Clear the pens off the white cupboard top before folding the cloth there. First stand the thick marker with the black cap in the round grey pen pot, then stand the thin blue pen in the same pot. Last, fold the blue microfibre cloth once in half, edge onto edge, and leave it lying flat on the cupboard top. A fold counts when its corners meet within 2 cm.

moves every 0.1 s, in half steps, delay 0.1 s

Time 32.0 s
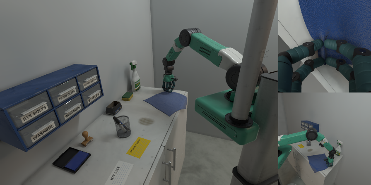C526 R547648547500600500421500439000t518491643i518507642m482509643r482492642e571537495

R496504497
R498506498t500521488i500470481m500468480
Rt500522488
Rr500531481
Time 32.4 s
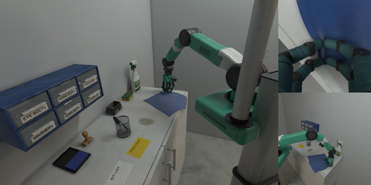C526 R547648547500600500421500439000t518491643i518507643m482508643r482492643e571536494

Rm500468479r500532480
Ri500469480
R500508500m500467479
hold
hold
Rt500523487r500532479
Rm500467478
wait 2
R498486498502500498500
R494472497503500496500
R489458493505500493500
R487450490507500491500i500468479r500533479
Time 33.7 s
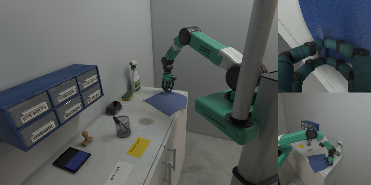C526 R546645546502600502421502439000t518492644i518507643m482508644r482492643e570534493

R478440485510500485500
R467434478515502478500
R454434467519502473500m500466478
R443440461519502473500
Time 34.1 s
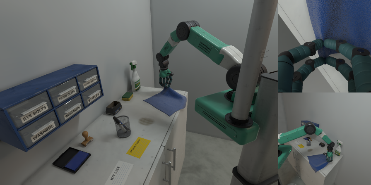C526 R541632543514599510421517441000t518491644i518506643m482509644r482493643e565526486

R436454456519502473500m500466477r500533478
R430466452519502473500t500524486
R425482447521500471500
R423496445521500471500m500466477
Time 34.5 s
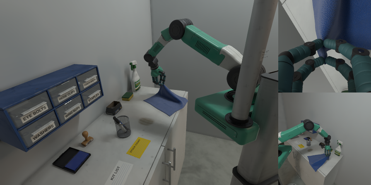C526 R529623534531592523426539445000t518491644i518506643m482508644r482493644e553522475

R425514447521502471500
R429530450521502471500
R436548456521502471500
R445560460521502471500
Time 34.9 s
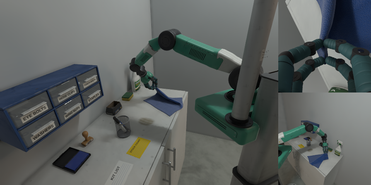C526 R514626524549580535436560453000t518491644i518506643m482508644r482493644e537533466

R460564471519500475500
R473560481514500482500
R487550490509500489500
R493544493505500493500
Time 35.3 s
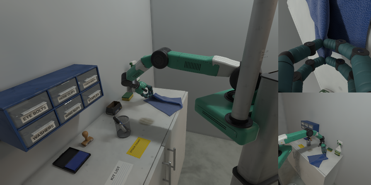C526 R507638519561567543446574461000t518491644i518506643m482508644r482493644e526555460

R498526496503500496500
R498510500
hold
hold
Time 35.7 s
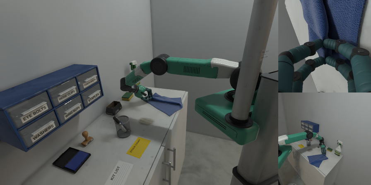C526 R506642518562564544448577463000t518491644i518506643m482508644r482493644e524563459

hold
Rt500518491i500477487m500474485r500525486
Rt500504498i500495498m500492497r500507497
Rt500494502i500508503m500506502r500493502
Rt500493502i500511504m500508502r500491503
Rt500493502i500512504m500508502r500491503
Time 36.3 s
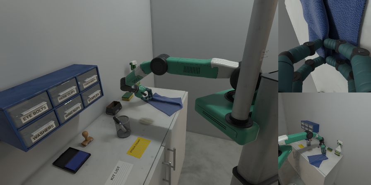C526 R506642518562564544448577463000t518490645i518506643m482509645r482491644e524564459

Rt500497500i500505501m500504501r500496501
Rt501500500i500501500
Rt500501500
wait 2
R500482500t500496500i500503500m500504500r500496500
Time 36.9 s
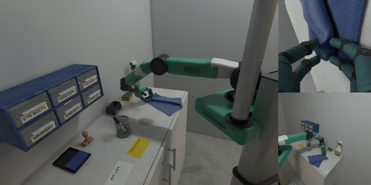C526 R506642518562564544448577463017t518484647i518517647m482516647r482484647e524564459

R502464500498498500500
R512456501486494500500i500503500m500503500
R528464499472488499500
R544476499458482499500
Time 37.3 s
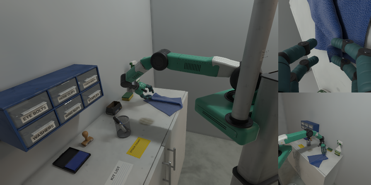C526 R508636518561567542449574457024t518480647i518519647m482520647r482480647e525557459

R554486497450476502500
R562494496444472507500
R568498496445470513500
R574500495446470519500
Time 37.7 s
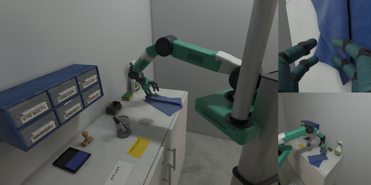C526 R517634517555578529456557430024t518480647i518520647m482520647r482480647e533540464

R578500494449470524500
R586500493453468530500
R592500493460466535500
R598500492468464538500
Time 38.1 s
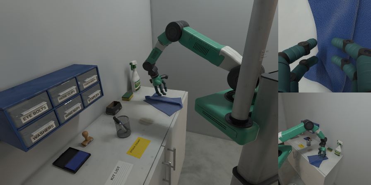C526 R534635515534594507470517406024t518480647i518520647m482520647r482480647e548524472

R603500489477464541500
R603504489489466538500
R596508490498470532500
R564520492502478520500
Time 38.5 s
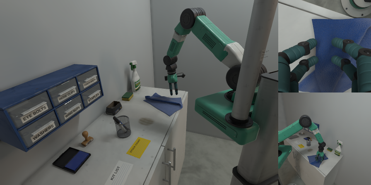C526 R554635513507600499491499400024t518480647i518520647m482520647r482480647e568511477

R532528496501488510500
R508524499
hold
R500500500
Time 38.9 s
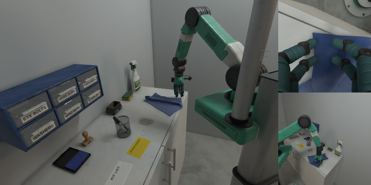C526 R560640512500600500499500400024t518480647i518520647m482520647r482480647e576510480

hold
hold
R512506501500506496500
R524514499501510492500
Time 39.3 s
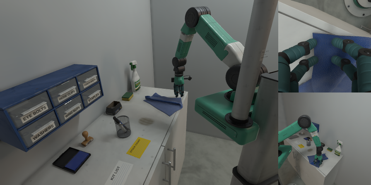C526 R560639512500600500499500400024t518480647i518520647m482520647r482480647e576510480

R530522498501512490500
R528526499499512492500
R518526500499508494500
R508526501
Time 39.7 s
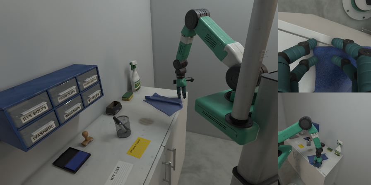C526 R566644512506600499490500400024t518480647i518520647m482520647r482480647e576512483

hold
R500508500
R500500500
hold
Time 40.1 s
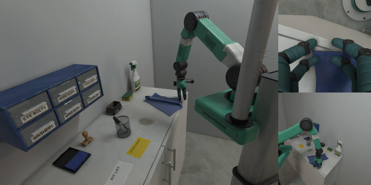C526 R567647512507600499490500401024t518480647i518520647m482520647r482480647e575515484

hold
R500502500
R500504500
R500506498
hold
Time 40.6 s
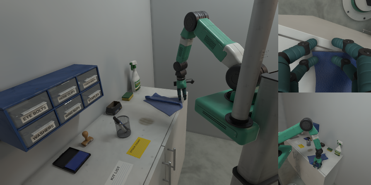C526 R567647512507600499490500400024t518480647i518520647m482520646r482480647e575515484

R499504494t500503499i500496499m500497499r500504499
R499504492t500510497i500486495m500487496r500513496
R499504490t500505500i500495500m500497501r500504500
R499504492t500502501m500499502r500502502
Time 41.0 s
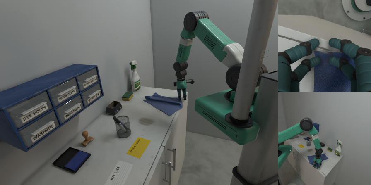C526 R566647511507600499490500400010t518486645i518512644m482513644r482487644e575515484

R499502492t500501501i500500502m500499502r500501502
R499502490t500503500i500498501r500503501
Rt500504500i500496500m500497501r500504500
Rt500504500i500495500m500496500r500505500
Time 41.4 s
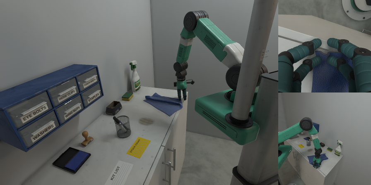C526 R566647510507600500490500401008t518488646i518512647m482511646r482486647e575515484

Rt500504500i500495500m500496500r500506500
R502506498t500504500i500495500m500495500r500501499
Rt500504500i500495500m500494500
R502506498t500504500i500495500m500499499r500501499
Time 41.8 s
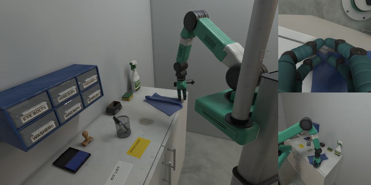C526 R566647509506600500490501401000t518493646i518507647m482511647r482487647e575514483

Rt500505500i500494499r500501499
Rt500506500i500493499r500501500
Rt500504498i500493497m500495499r500505499
Rt500514492i500478488m500481492r500519492
Rt500524485i500465476m500468481r500533482
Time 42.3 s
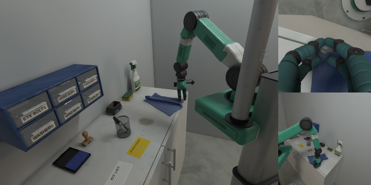C526 R566647509506600500490500401000t518494648i518507649m482510646r482486647e575514483

Rt500531479i500457466m500459471r500541473
R500502500r500537475
hold
hold
R498484498504502498500
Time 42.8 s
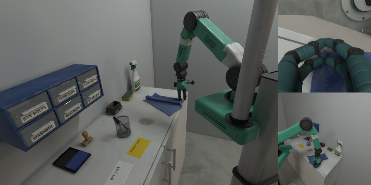C526 R566647509507600499490500401000t518496646i518505647m482506645r482490645e574515484

R495466493507506495500
R492454485511510495500
R489450479515514492500
R485452476517516490500
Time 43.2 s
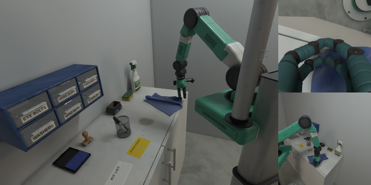C526 R566642508509600504486505401000t518496646i518505647m482506645r482490645e574510479

R482454470521518489500
R477458463523520489500
R472460453525522489500
R467462444527524487500
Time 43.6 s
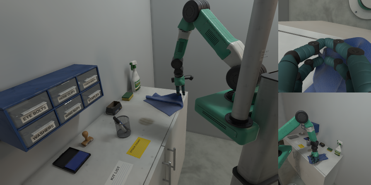C526 R562632502517597516476520405000t518496646i518505647m482506645r482490645e569502468

R462466436531526486500m500463473
R459476430530526484500
R457486429528526484500
R457496427529526486500
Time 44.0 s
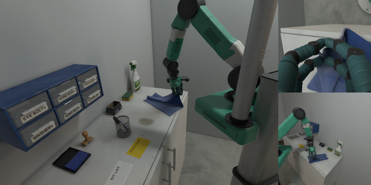C526 R555625490530590531464541416000t518496646i518505647m482506645r482490645e558498453

R457504429531526486500m500463473
R459516432531526486500
R462526436529526486500
R465536444529526486500
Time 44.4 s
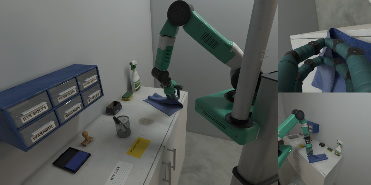C526 R547625476545579542456561434000t518496646i518505647m482505645r482490645e542505440

R470544451528526484500
R475550461527524487500
R480552470523520489500
R489550479517514492500
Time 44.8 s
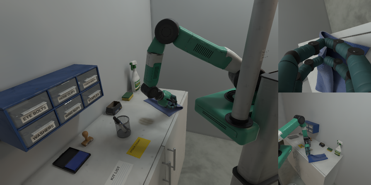C526 R541633466560565547453576456000t518496646i518505647m482505645r482490645e527521431

R494544487511508495500
R497526494506504497500
hold
hold
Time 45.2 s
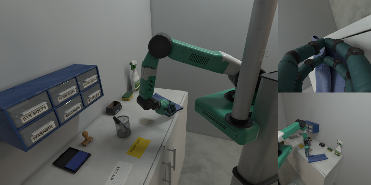C526 R540641463566557548454582466000t518496646i518505647m482505645r482490645e520533428

hold
Rt500526483i500461471m500467477r500534478
Rt500511492i500479486m500483490r500519490
Rt500493499i500503497m500505499r500500499
Rt500487500i500513499m500513501r500492501
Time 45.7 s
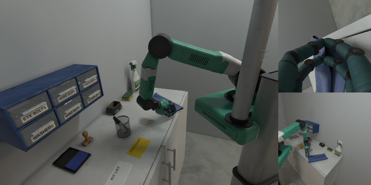C526 R540641463566557548454582467000t518495646i518505647m482505645r482490645e520533428

Rm500514502r500491502
Rm500510502r500492502
Rm500503501r500497501
hold
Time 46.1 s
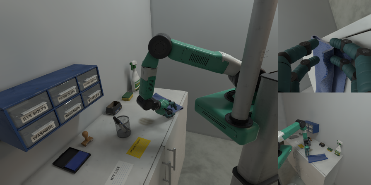C526 R540641463566557548454582467018t518483646i518517646m482518647r482482647e520533429

R493498495
R480494488
R471486481t500487500i500512500m500512500r500489500
R467478476t500476500i500524500m500524500r500477500
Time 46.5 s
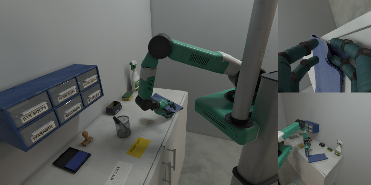C526 R537640462566557548454582466021t518482646i518518646m482519647r482481647e520533427

R469464478t500478500i500523500r500478499
R474444483
R478422487i500506500
R482408488r500498500
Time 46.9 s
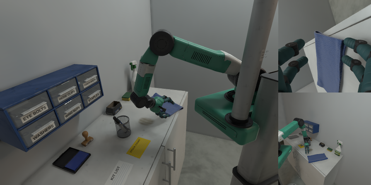C526 R531632458566557548454582466068t518458646i518542647m482541647r482459646e521529423

R485404490
R487406490m500501500
R489420491
R491440493
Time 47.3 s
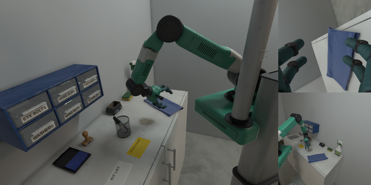C526 R528613455566558548453582466069t518457646i518543647m482542647r482457646e529516421

R494464497
hold
hold
hold
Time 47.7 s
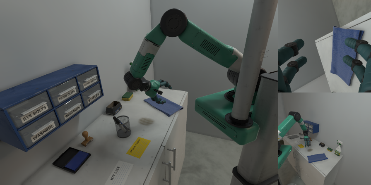C526 R527606455566557548453582466070t518457646i518543647m482543647r482457646e532511419

hold
R500500500
hold
hold
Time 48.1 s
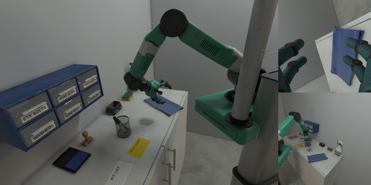C526 R527606455566557548454582467070t518457646i518543647m482543647r482457646e532511419

hold
hold
hold
hold
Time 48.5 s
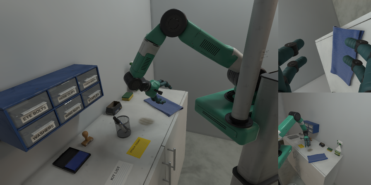C526 R527606455566557548454582467070t518457646i518543647m482543647r482457646e532511419

done
